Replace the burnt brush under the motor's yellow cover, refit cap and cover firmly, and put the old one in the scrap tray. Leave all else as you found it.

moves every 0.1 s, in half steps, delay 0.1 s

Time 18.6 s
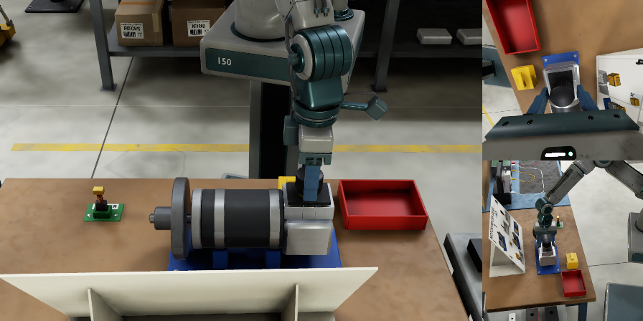C537 R532645429501600499473499404056e509539499

R500500500500622500500
R499498498500622500500
R500500500500624500500
R501500502500624500500
R501500502500622500500
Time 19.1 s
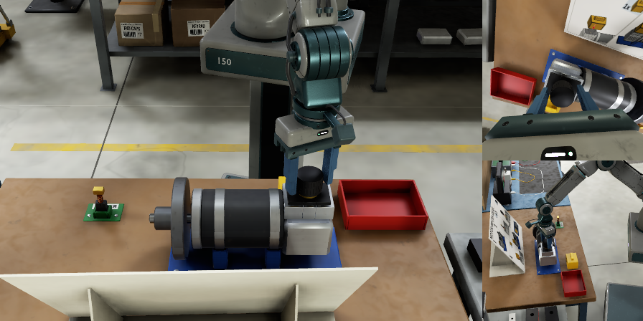C537 R533645428499600498402499480056e519537500

R500500500500622500500
R500500500500624500500
R500500500500624500500
R500500500500622500500
R498500501500622500500
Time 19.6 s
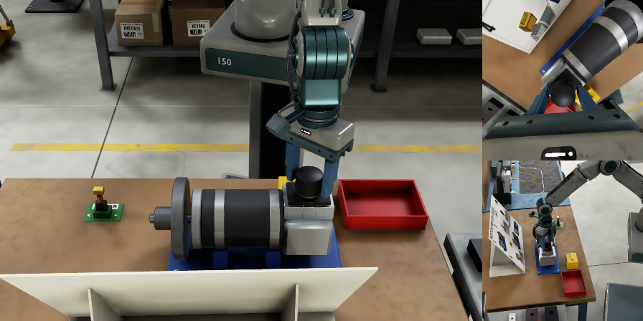C537 R532645427498600500438499578056e530537501

R498500501500622500500
R500500500500622500500
R500500500500624500500
R500500500500624500500e532508502
R501498502500622500500
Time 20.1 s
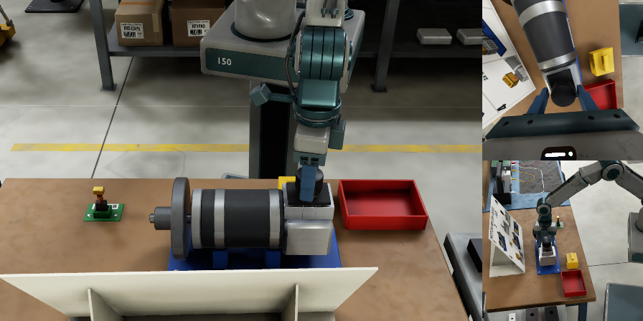C537 R531645427499600501542499591056e539539501

R501498502500614500460
R500500500500574500460
R498502501500530500460
R500502500500504500490
R500502500500492500490
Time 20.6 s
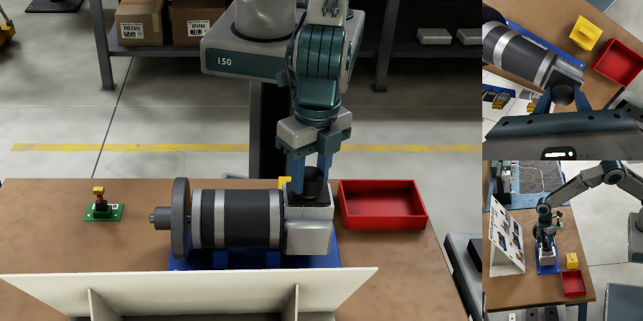C537 R531644427500600502583499555041e544540502

R500502500500450500490
R500502500500406500500
R500502500500380500500
R500502500500376500500
R499502498500376500500
